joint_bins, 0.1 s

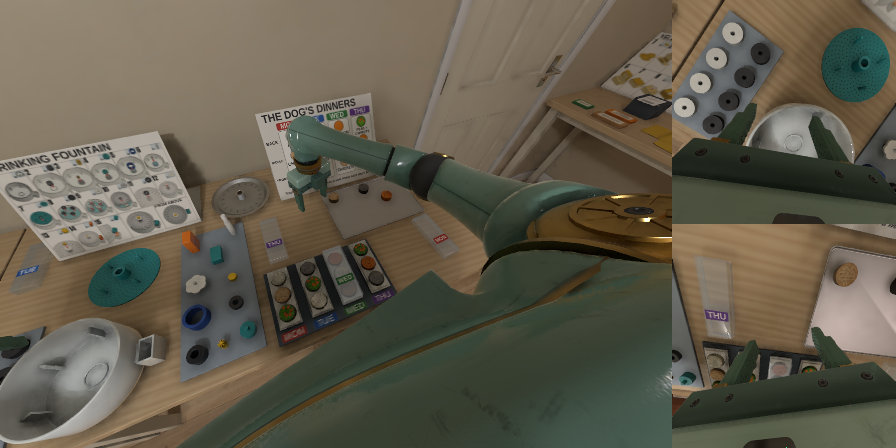R joints 57 31 -56 79 98 -119 66, 514 -227 144, -1 0 -100, 20 -98 0, 74. L joints 94 72 -120 93 -121 52 -150, 482 483 149, 37 8 -93, 20 -98 0, 74. Torso joints 458. Base. Camera 93 -39 637, 50 -32 -80, -54 -84 0

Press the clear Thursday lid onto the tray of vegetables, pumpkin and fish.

128 128 128 129 128 128 129 172 128 128 128 129 128 128 128 171 128 134 150 122
